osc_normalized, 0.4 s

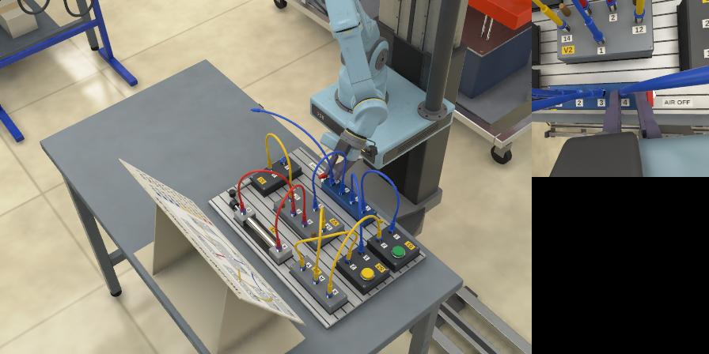R 397 267 77, 64 9 -77, 14 -99 0, 18. Base. Camera 1202 1160 1398, -37 -56 -74, -80 60 -5

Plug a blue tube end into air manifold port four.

[-0.094, 0.004, 0.109, 0.001, 0.000, 0.043, 0.50, 0.000, 0.000, 0.000]
